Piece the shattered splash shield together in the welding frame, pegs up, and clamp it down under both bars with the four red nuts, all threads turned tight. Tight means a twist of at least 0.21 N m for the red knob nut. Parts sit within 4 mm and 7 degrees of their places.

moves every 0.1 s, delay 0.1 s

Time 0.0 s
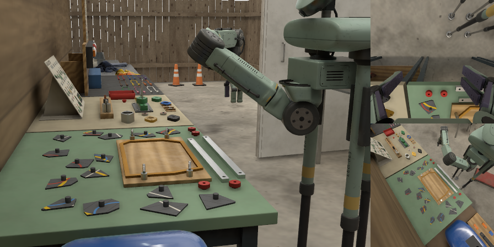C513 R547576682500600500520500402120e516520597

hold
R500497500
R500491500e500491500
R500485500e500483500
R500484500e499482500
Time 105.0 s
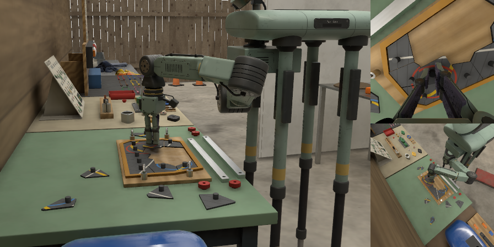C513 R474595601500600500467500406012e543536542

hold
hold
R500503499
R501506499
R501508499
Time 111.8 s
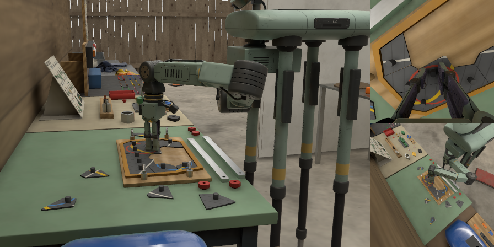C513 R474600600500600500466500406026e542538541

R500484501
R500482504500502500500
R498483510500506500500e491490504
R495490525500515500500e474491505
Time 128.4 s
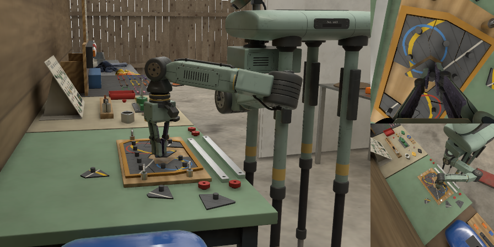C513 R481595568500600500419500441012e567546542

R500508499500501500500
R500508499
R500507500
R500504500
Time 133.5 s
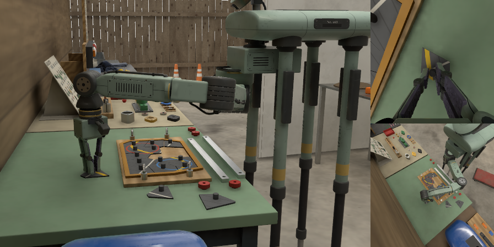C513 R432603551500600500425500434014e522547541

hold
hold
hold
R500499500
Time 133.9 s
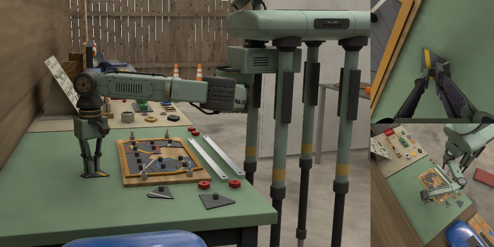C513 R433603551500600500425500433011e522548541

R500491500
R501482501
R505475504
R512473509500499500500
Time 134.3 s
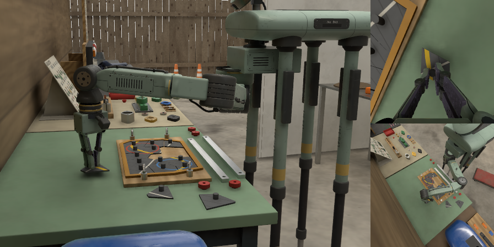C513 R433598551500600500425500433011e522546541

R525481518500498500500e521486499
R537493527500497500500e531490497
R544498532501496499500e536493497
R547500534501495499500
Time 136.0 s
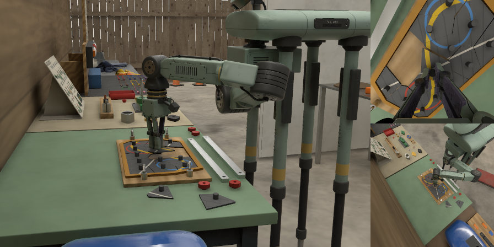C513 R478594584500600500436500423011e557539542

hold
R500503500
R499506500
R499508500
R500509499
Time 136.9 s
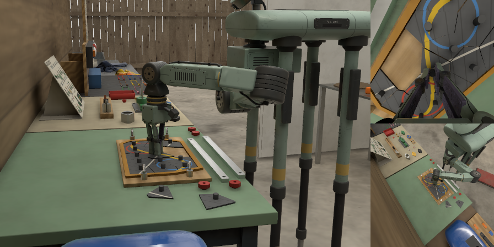C513 R478599584500600500436500423011e557541541

R499500500
R498500500
hold
hold
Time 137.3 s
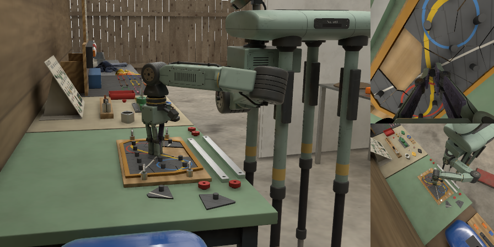C513 R477600584500600500436500423011e557542541

hold
R500500500500500500515
hold
hold
hold
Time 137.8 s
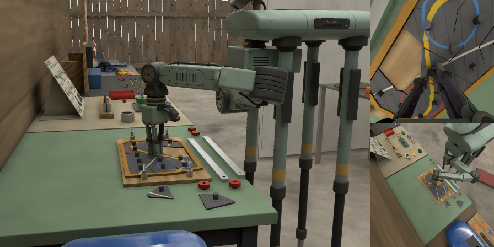C513 R477600584500600500436500423018e557542541

hold
hold
R500495500
R500486500
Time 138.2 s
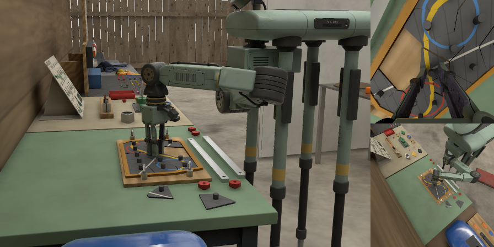C513 R477600584500600500436500423026e557542541

R500476500e502488503
R500470500e502485504
R500473500e501487504
R500483500e500493502
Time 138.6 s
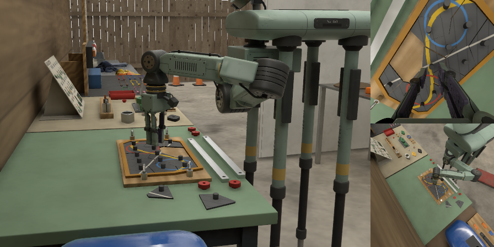C513 R477589584500600500436499423026e557537542

R500493500e500497501
hold
hold
R500500500
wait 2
B496500500
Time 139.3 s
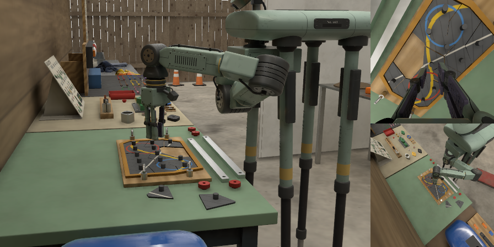C513 R477586584500600500436500423026e557535543

B486499500
B471499500
B457500500
B447500500
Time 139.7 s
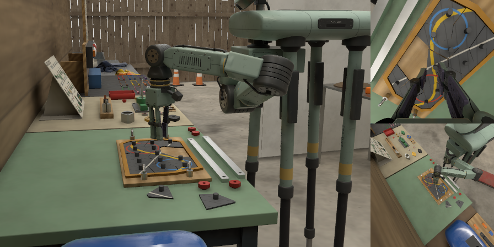C513 R483586585500600500436500423026e563535544

B444500500
B443500500
B448500499
B459500500
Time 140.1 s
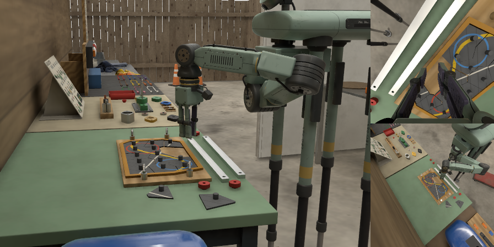C513 R507586590500600500436500423026e586535549

B471500500
B486500500
hold
hold
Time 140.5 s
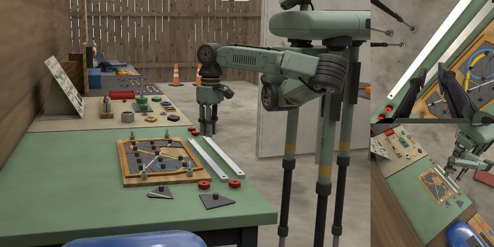C513 R520585593500600500436499423026e600535552

hold
hold
hold
hold
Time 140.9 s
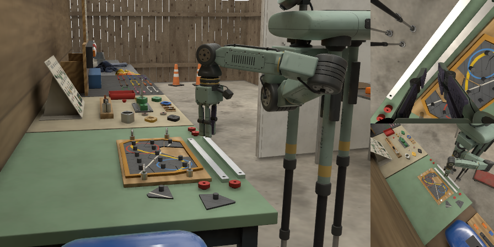C513 R520586593500600500436500423026e599535552

R498500497500501500500
R496500491500502500500
R490500478500504500500
R483500466500506500500
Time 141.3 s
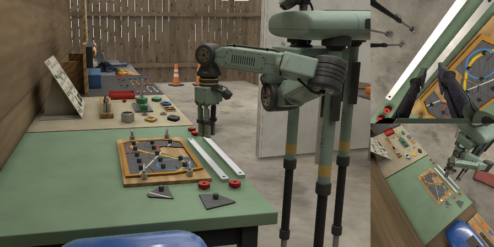C513 R518586590500600500434500425026e599536551

R478500456500509500500e492509496
R475500449500510500500e489508496
R474500446499510500500e485509496
R474500446499511500500e482509496
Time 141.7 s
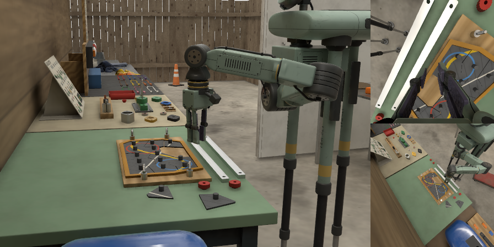C513 R509585569500600501425501434026e596540550

R473500446499511501500e480507497
R474500447499510501500e478505498
R473500446499510501500e473504499
R474500447499510501500e472501501
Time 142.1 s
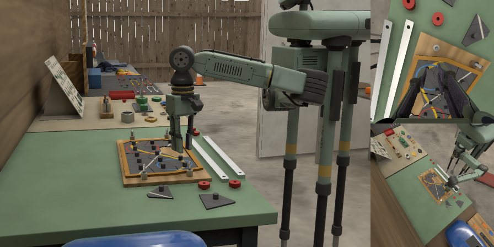C513 R497585546501600501415501447026e586544548

R474500448498510501500
R476500450498510501500
R481505462498508500500
R486510473498505500500
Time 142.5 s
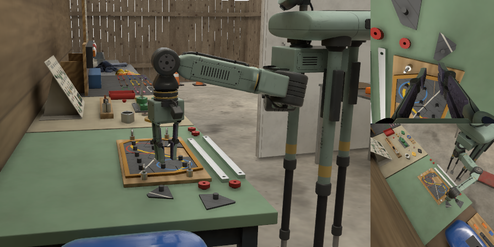C513 R487586524501600501409501459026e572545549

R492513486499503501500
R497513495
R499509499
Re503498500
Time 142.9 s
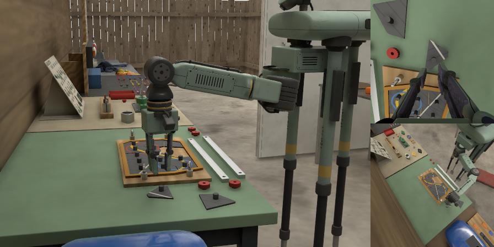C513 R484591519500600501407501463026e566548549

R500500500
hold
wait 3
R499499500
hold
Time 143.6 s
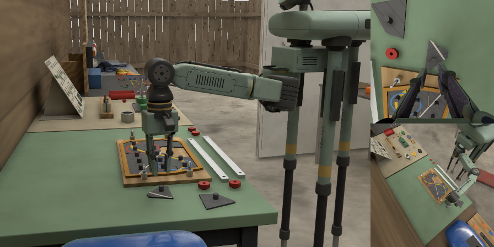C513 R484592519500600500407500463026e567548549

hold
hold
R501507496
R502515492
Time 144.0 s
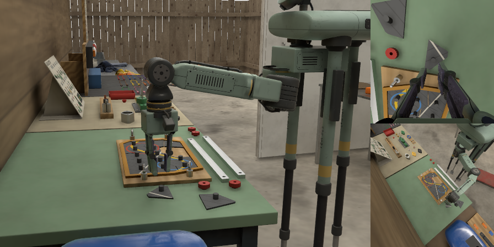C513 R484592519500600500407500463026e567548549

R503520490
R503521491
R502519495
R500515499
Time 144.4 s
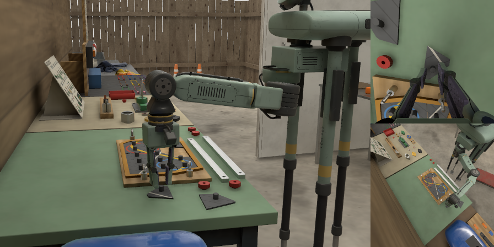C513 R485600515500600500407500463026e567552549

R500507500
R500502500
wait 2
R500501500500500500490
R500501500500500500490
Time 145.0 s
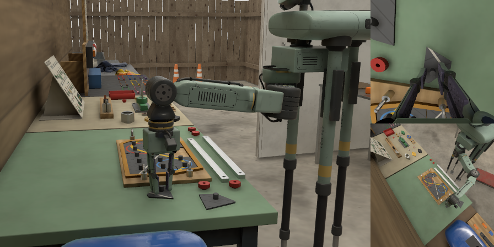C513 R485603515500600500407500463026e568554548

R500501500500500500490
R500501500500500500490
R500501500500500500492
R500501500500500500487
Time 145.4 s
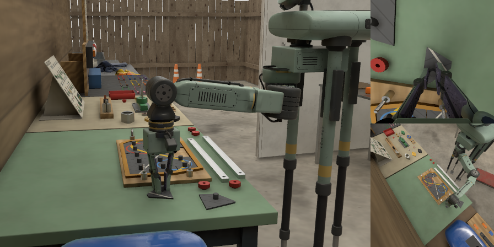C513 R485603515500600500407500463013e568554548

hold
hold
hold
hold
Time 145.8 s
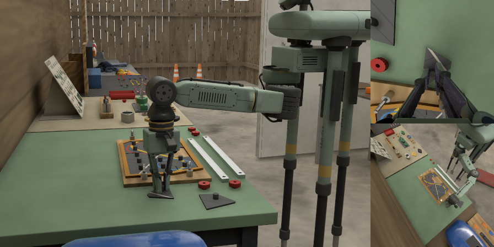C513 R485603515500600500407500463011e568554548

R499495500
R499486500e499489502
R500474504500502500500
R501465511500505500500
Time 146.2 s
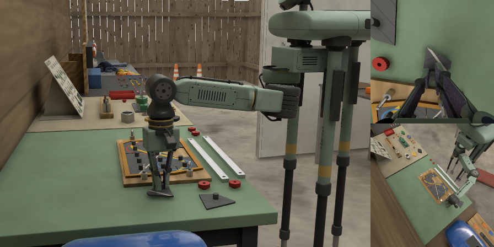C513 R485600515500600500407500463011e568553548

R502466525500510500500
R503474542500517500500e512486500
R503484554500522499500e515490500
R503493560501524499500e512491500
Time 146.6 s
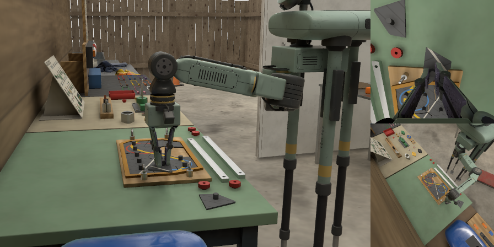C513 R485587526499600499402499478011e571546549

R504499562501525499500e511486502
R504501564501526500500e507489502
R504501565501526500500e502499500
R503501564502526499500e494502500
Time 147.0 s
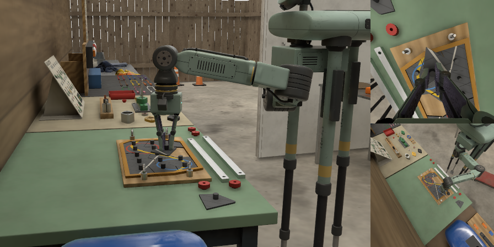C513 R487585553500600498401500516011e576541550

R503501565502527499500e489501501
R504501565501527499500e485500502
R504501562501525500500e481501503
R503501558501523500500e479501504
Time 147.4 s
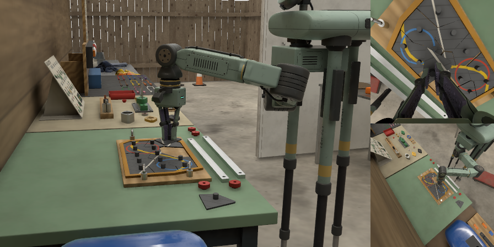C513 R489585581500600499415501553011e572541550

R502506547501519500500e479504504
R501514533501513499500e484507502
R501520517501507499500e491509500
R500521506501503500500e498510498
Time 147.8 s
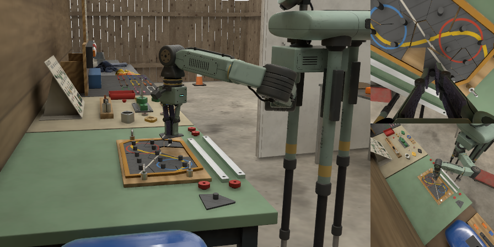C513 R490588601500600499433501574011e563542552

R500516502
R500507500
hold
R500500500
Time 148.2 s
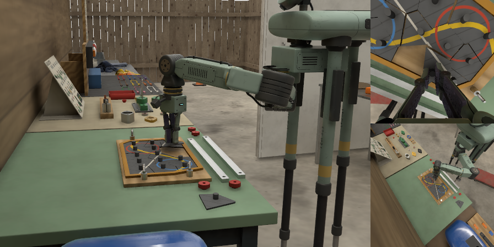C513 R490595603500600500435500576011e563545551

hold
hold
R500503500
R500506500500501500500
R500508500
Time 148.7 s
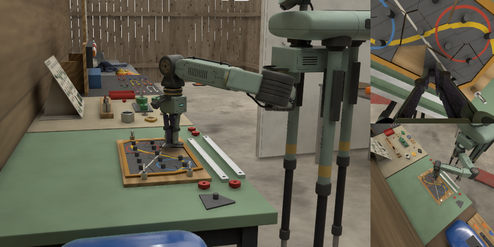C513 R490596603500600500435500576011e563546551

R500508500500501500500
R500508500
R500506500
R500503500
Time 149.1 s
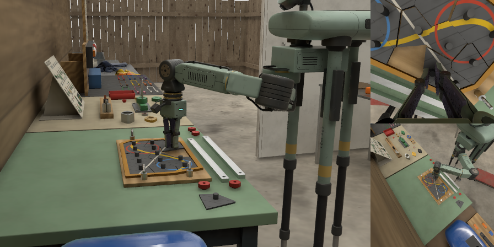C513 R490599603500600500436500577011e563548550

R500501500
R500501501
hold
R500500501
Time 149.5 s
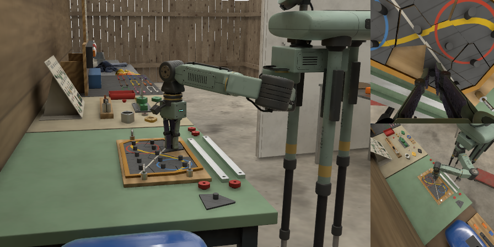C513 R490600603500600500436500577011e563548550

hold
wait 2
R500500500500500500515
hold
hold
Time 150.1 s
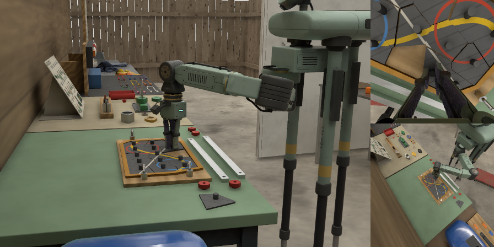C513 R490600603500600500436500577013e563548550

hold
hold
hold
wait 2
R500492500
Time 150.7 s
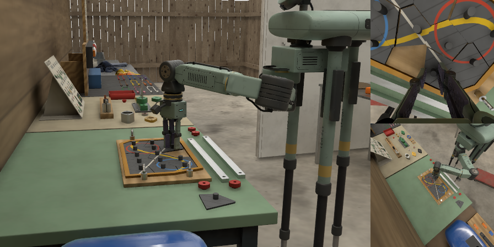C513 R490600603500600500436500577026e563548550

R500482499
R501474496e504485502
R503472491500498500500
R508480477500494500500
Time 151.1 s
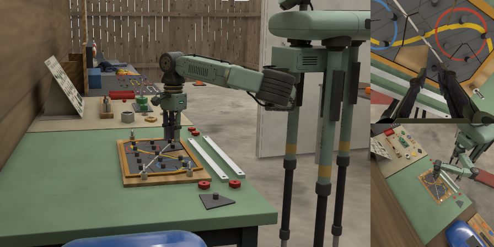C513 R490591602500600500436500577026e563545551

R512490461500491500500e530499494
R516497449500489500500e537503493
R518499442500488500500e541501495
R519501440500487500500e542490500
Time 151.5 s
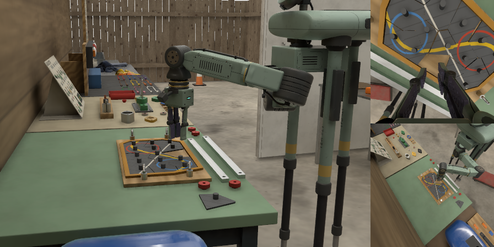C513 R496587584500600500426500567026e575544549

R519500439499487500500e539490502
R519499439499487500500e531497502
R519500439500487500500e525503501
R519500439500486499500e520503501
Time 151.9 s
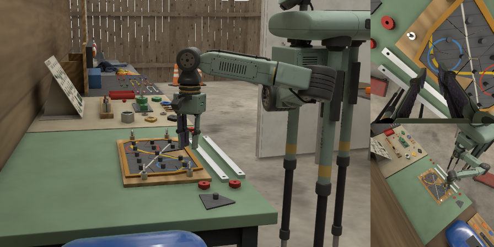C513 R504587557499600500414499551026e592542549

R519500441499487499500e515502501
R519500440499487500500e512502501
R519501439499487500500e508502501
R518501441499487500500e502502500
